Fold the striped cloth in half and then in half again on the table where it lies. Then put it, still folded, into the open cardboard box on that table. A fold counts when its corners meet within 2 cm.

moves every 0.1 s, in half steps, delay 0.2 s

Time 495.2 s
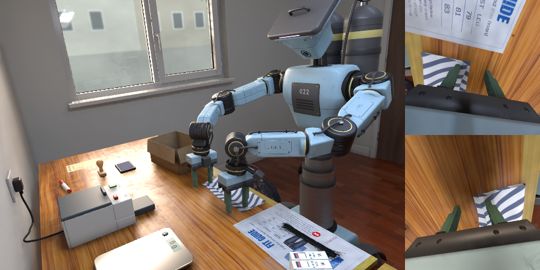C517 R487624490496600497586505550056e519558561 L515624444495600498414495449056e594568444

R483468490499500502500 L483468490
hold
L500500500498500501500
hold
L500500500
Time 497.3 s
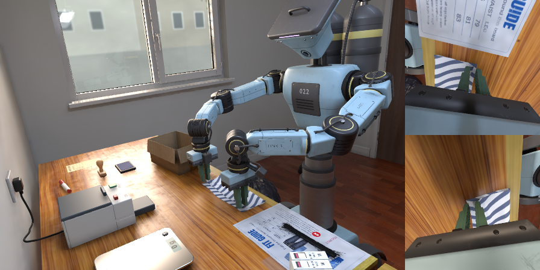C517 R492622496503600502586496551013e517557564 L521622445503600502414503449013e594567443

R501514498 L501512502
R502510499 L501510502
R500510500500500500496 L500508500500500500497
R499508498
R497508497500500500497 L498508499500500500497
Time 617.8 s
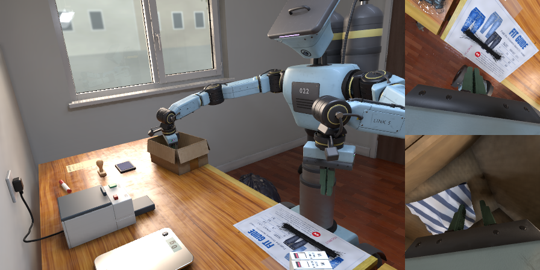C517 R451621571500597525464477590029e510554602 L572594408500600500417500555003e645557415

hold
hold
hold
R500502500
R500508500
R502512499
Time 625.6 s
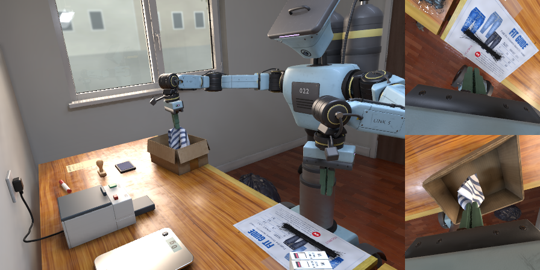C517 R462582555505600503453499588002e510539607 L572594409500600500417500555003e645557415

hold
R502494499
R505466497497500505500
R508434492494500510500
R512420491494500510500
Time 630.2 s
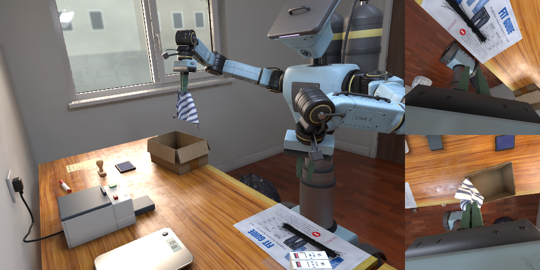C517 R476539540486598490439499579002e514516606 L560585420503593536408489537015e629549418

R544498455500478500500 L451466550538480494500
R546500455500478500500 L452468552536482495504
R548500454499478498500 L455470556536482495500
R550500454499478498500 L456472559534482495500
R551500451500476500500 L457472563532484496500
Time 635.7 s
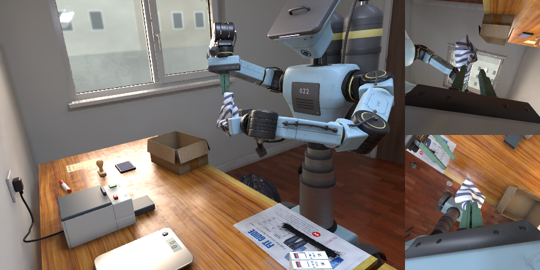C517 R517539500495598483403500524002e517512579 L521558469477521595403500476030e606562431

hold
hold
hold
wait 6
L507506517502484506503
L516512535501470512495
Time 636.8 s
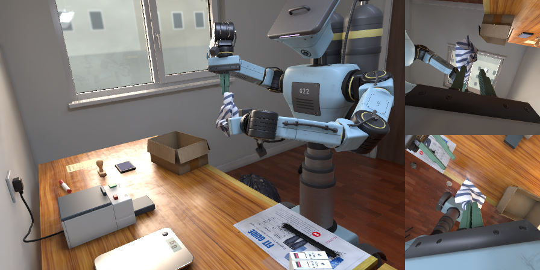C517 R517539500495598483403500524002e517512579 L521558469477521595403500476030e606562431

L524514543500464515500
L524512543500462516493e590534472
L515512541502468514500e568522482
R500500500 L504510536501476510500
L490508532500486506500
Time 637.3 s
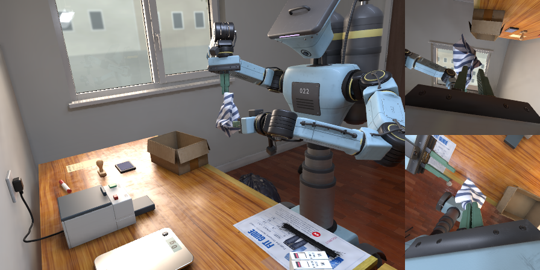C517 R517538500495598483403500524002e517512579 L525561477452517586413490453023e624571424

L483506529501492504500
L487502520
L496502507500500500503
hold
L499500498500500500496
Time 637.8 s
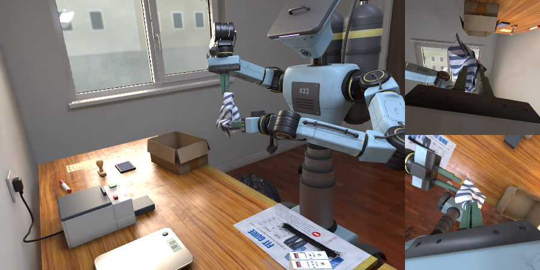C517 R517539500495598483403500524002e517512579 L524563486440513579420486441023e627573424

hold
hold
hold
hold
hold
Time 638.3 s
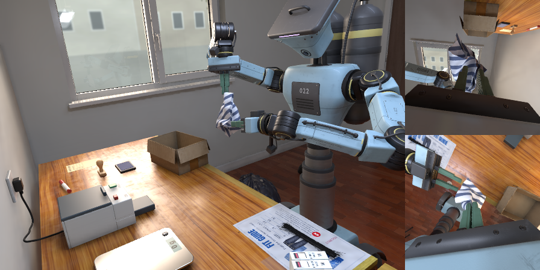C517 R517538500495598483403500524002e517512579 L523563486440514579420486441022e627573424

hold
L491502513
L481502524
L476502527
L479504522498498499488
L487502512
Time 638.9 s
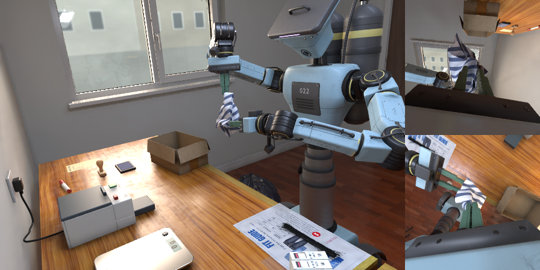C517 R517538500495598483403500524002e517512579 L521563488440514579420486442022e624573425

L492498502500500500485
L496500499
L498500499
hold
L499498496
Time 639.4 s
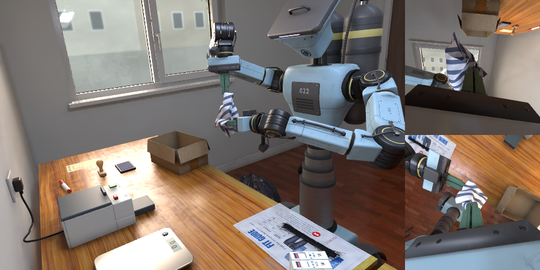C517 R517538500495598483403500524002e517512579 L518563491440514578420486441002e620573426

hold
hold
hold
hold
hold
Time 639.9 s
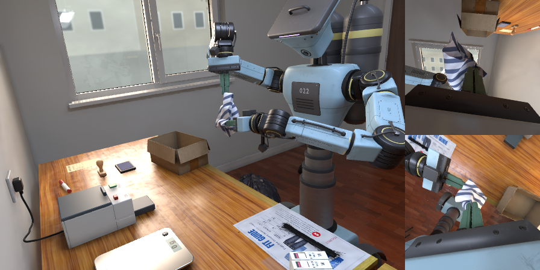C517 R517538500495598483403500524002e517512579 L518563490440514578420486441002e620573426

hold
hold
R496502499500504500500 L503484489498500492500
R491504498500510500500 L508468475494502487500
R489506499500512500500 L509462471492502486500
R489508499500510500500 L507460473494502485500
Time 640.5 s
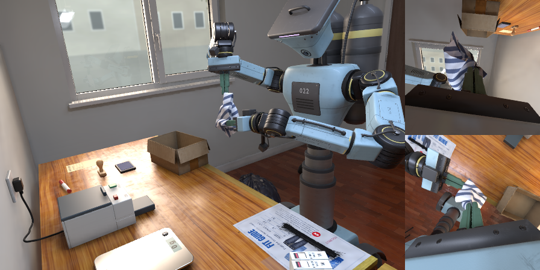C517 R517539500495598483403500525002e517512579 L518562490440516578420488441002e620571426

R487512497500510500500 L504458476494502485500
R486514495500512500500 L500456477494502487500
R488516495500512500500 L499456480494502487500
R488518495500512500500 L499454482495502489500
R488518495500512500500 L497454482495502489500
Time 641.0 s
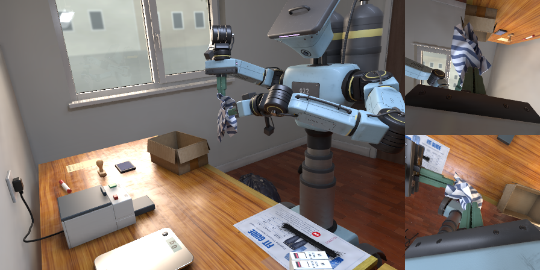C517 R513541499493598484406500535002e517513578 L519551482445529578418495443002e619559423

R488518495500512500500 L497456482495502489500e488452501
L499474490e492472502
R498504499 Le498494501
R500500500 L500500500
R500502500500502500500
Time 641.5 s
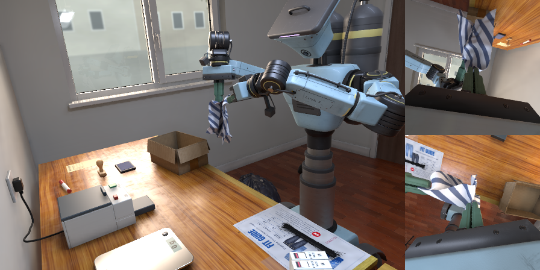C517 R511546498492598485410500544002e516515578 L519540478449537577417500445002e615548423

hold
hold
hold
hold
hold
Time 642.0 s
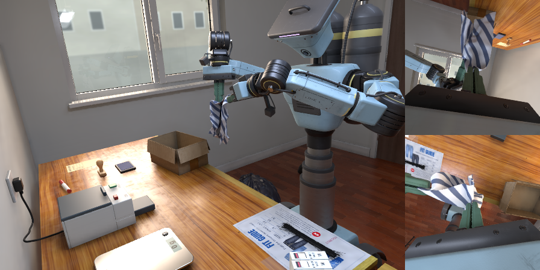C517 R511546498492598484411500545002e517515578 L519540478449537578417500445002e615548423

hold
hold
hold
hold
hold
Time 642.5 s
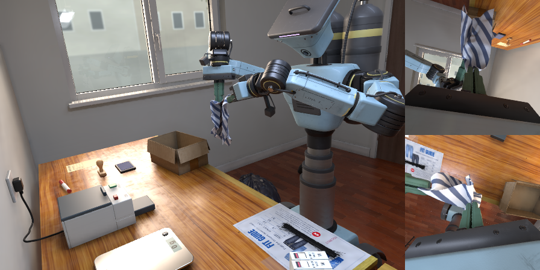C517 R511546498492598484411500545002e517515578 L519540478449537578417500445002e615548423

hold
hold
hold
hold
hold
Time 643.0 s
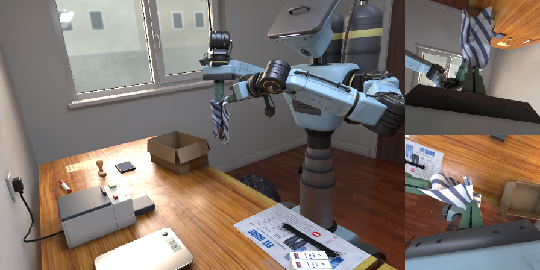C517 R511546498492598484411500545002e517515578 L519540478449537578417500445002e615548423

hold
hold
hold
hold
hold
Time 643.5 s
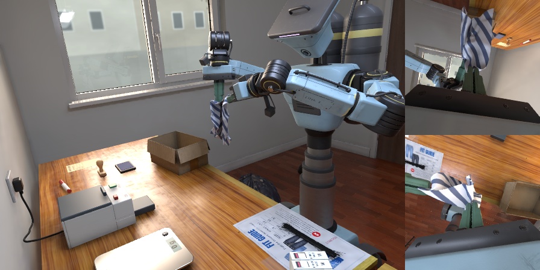C517 R511546498492598484411500545002e517515578 L519540478449537578417500445002e615548423

hold
hold
hold
hold
hold
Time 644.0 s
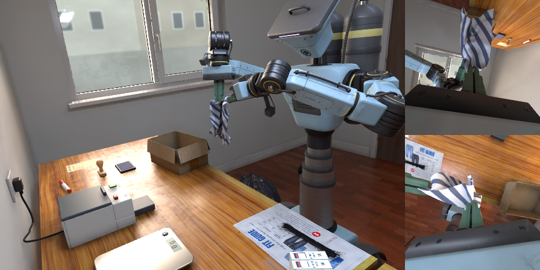C517 R511546498492598484411500545002e517515578 L519540478449537578417500445002e615548423

hold
hold
R500498500500500500514
R498496501500500500527
R497494505499502498500 L501498498
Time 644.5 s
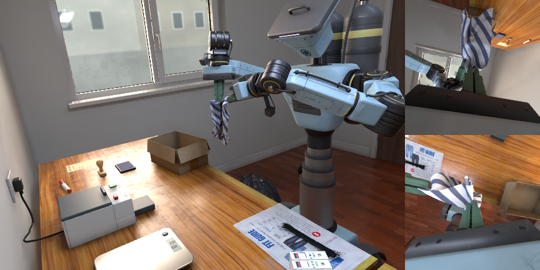C517 R511546498492598484411500545002e517515578 L519540478449537578417500445002e615548423

R497492511500508494509 L503494497499500498500
R488486526501518487500 L506484492497500497500
R482482540501528479500 L511478487493500496500
R479482547501538473500 L513472486490500494500
R479490545502542468500 L515472486487502491500
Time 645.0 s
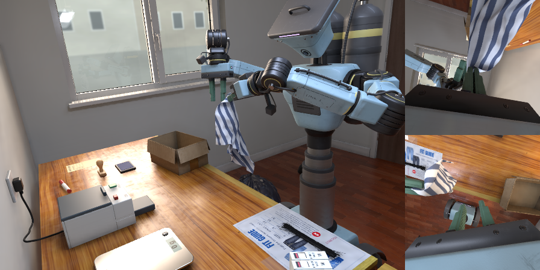C517 R509544501496599485414504551030e516515579 L520538477449538577417500445002e615547423

R485502535501544467500 L513476486487502491500
R493516527502544468500 L510480489487502491500
R497522519502544468500 L508482492485500490500
R496524518501544467500 L508482492483500490500
R496526518501544467500 L508482490485500490500
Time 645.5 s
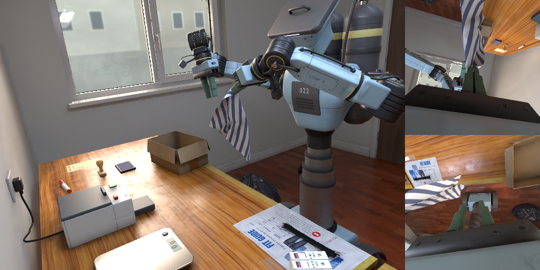C517 R505543512518597483445524580030e513518587 L523531473453550573416500446002e614538423

R496526518502544468500 L508482490485502490500
R498526515502544468500 L508482492485502490500
R498526517502544468500e495524545 L510482491485500490500
R498524517502544468500 L510484491485500490500
R498522517499544467500 L508484492485502490500
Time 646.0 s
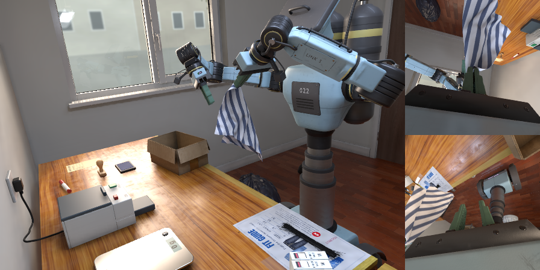C517 R504550516538588472492533594030e511526596 L525526471459565564416500446002e612528426

R497522513499544467500 L506484492485502490500
R498522509502544468500 L505488495483500490500
R502522506502542468500 L506490492483500490500
R502522506501544467500 L506490492482502488500
R501520504501544467500 L505490495482502488500
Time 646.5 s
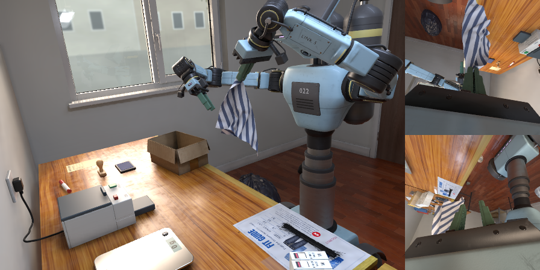C517 R503556520547575455541527587030e510534609 L527522468466577554415500447002e609520431

R501520504500544469500 L503490497482500488500
R501520504500544469500 L505490497482500488500
R502518506500540471500e514510546 L505490497483502490500e493484519
R501512504501524481500 L503496497490502494500e495482514
R500504500
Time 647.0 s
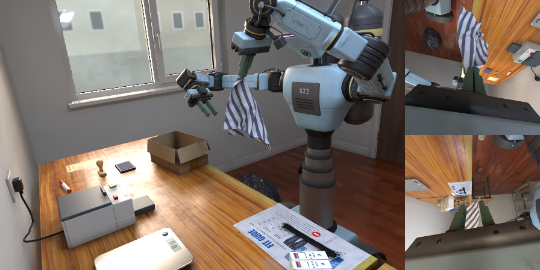C517 R504562521545561435579507561030e513541622 L529519467476588540415500447002e604512438

R499502498500502500500 L499500498
hold
R501500502500500500500
R500500500
hold
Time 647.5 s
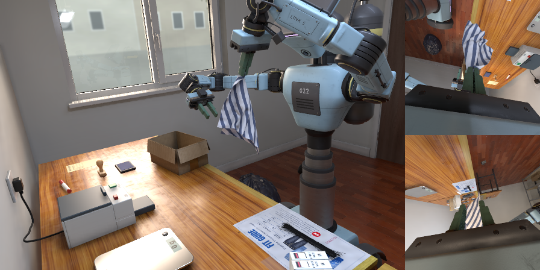C517 R504563522542558430585500552030e514542626 L529519466478591536414500448002e604509440

hold
hold
hold
hold
hold
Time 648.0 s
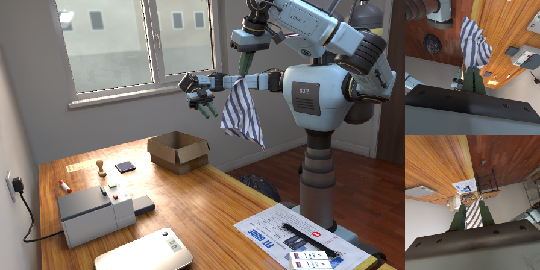C517 R504563522543558430585500552030e514542626 L529519466478591536415500448002e604509439

hold
hold
hold
hold
hold
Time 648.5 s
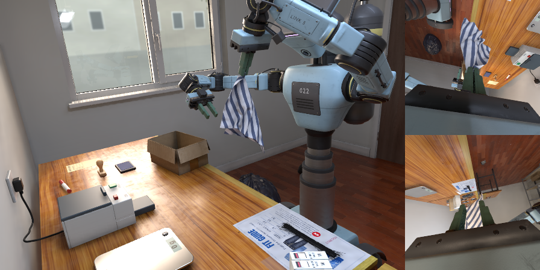C517 R504563522543558430585500552030e514542626 L529519466478591536415500448002e604509439

hold
hold
hold
hold
hold
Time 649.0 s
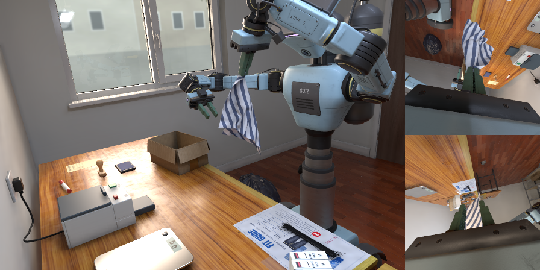C517 R504563522543558430585500552030e514542626 L529519466478591536415500448002e604509439

hold
hold
hold
hold
hold
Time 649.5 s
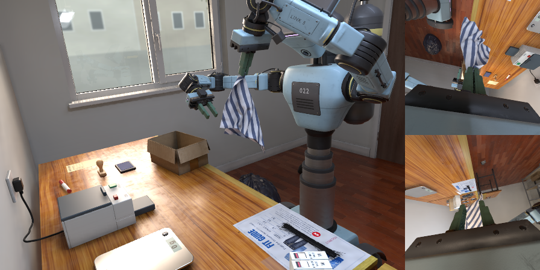C517 R504563522543558430585500552030e514542626 L529519466478591536415500448002e604509439

hold
hold
hold
hold
hold
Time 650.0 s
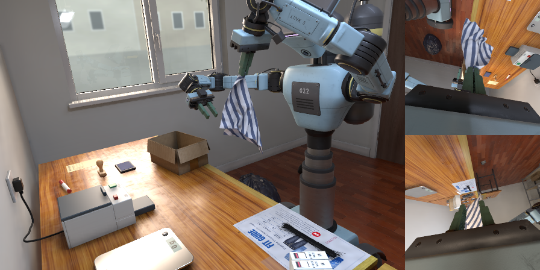C517 R504563522543558430585500552030e514542626 L529519466478591536415500448002e604509439

hold
hold
hold
hold
hold
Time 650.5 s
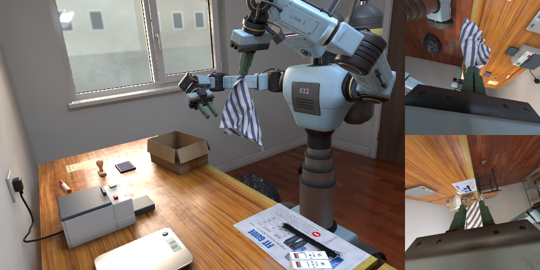C517 R504563522543558430585500552030e514542626 L529519466478591536415500448002e604509439

hold
hold
hold
hold
hold
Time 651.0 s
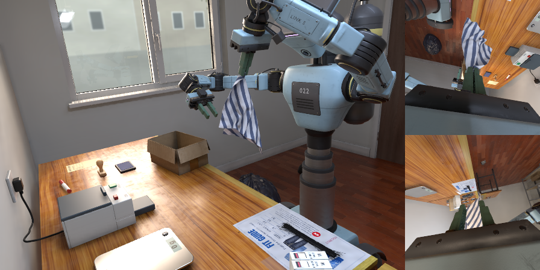C517 R504563522543558430585500552030e514542626 L529519466478591536415500448002e604509439

hold
hold
hold
hold
hold
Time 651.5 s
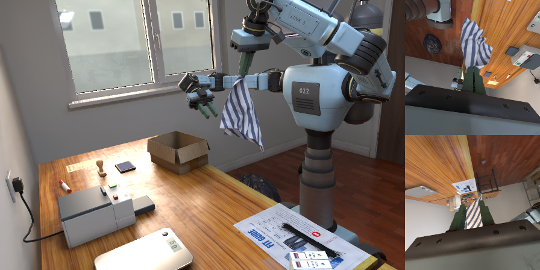C517 R504563522543558430585500552030e514542626 L529519466478591536415500448002e604509439

hold
hold
hold
hold
hold
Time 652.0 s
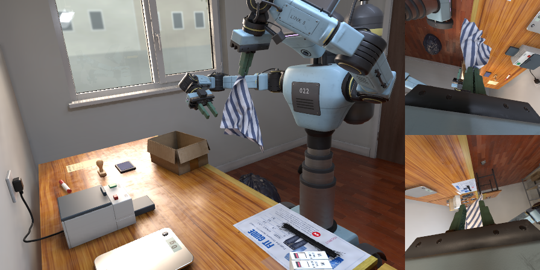C517 R504563522543558430585500552030e514542626 L529519466478591536415500448002e604509439

hold
hold
hold
hold
hold
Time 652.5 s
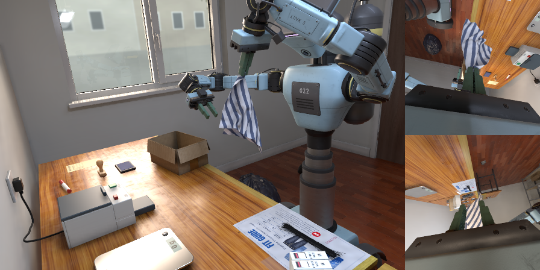C517 R504563522543558430585500552030e514542626 L529519466478591536415500448002e604509439

hold
hold
hold
hold
hold
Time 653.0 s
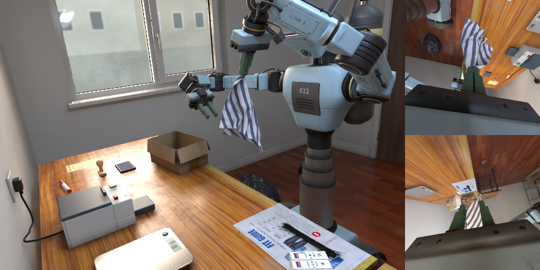C517 R504563522543558430585500552030e514542626 L529519466478591536415500448002e604509439

hold
hold
hold
hold
hold
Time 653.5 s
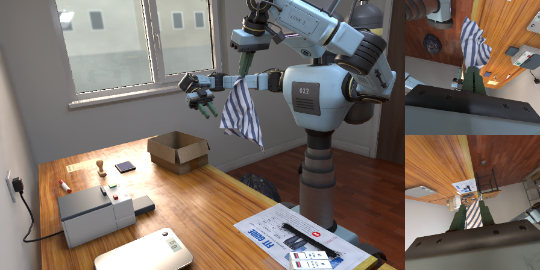C517 R504563522543558430585500552030e514542626 L529519466478591536415500448002e604509439

hold
R503504489498496499503 L500504500496514499500
R507506480495494495500 L498510501491530498500
R506510476495492495495 L498512501489536499500
R506510476495492495494 L501510502488538501500
R507508473493494496500 L500510500488538501500
R505510474493494496500 L500510500489536499500e484490525
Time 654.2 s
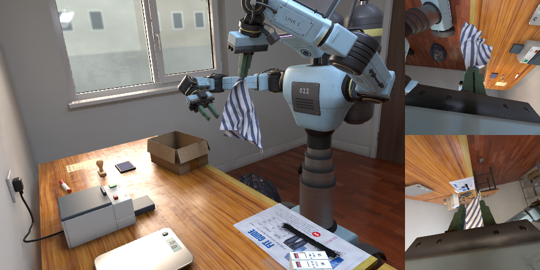C517 R505565518547555431583499556028e513543622 L529520466485592535407498464002e600509443

R503510474495492495500e493506473 L499512502489536499500e488484524
R508508475495492495500 L500510500487536499500e492484523
R508508475495492495503 L500510500490536501500e489490522
R506510476495494495497 L500510500490536501500e489492520
R505508474495494495500 L500510500489534499500e489492520
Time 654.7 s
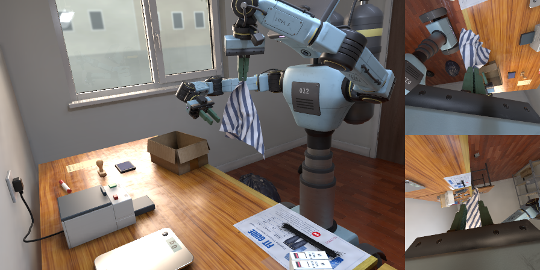C517 R507567511554548431579499561027e511546615 L529523466496596528400496499002e596506449

R506508476493494496500 L501508502489534499500e491492521
R506510476495494495500 L500508500490530501500e496490516
R506510476495494497500 L500508500492524500500e499488513
R507510473495494497500 L500506500494522500500
R505510474497496497503 L500504500496518499500
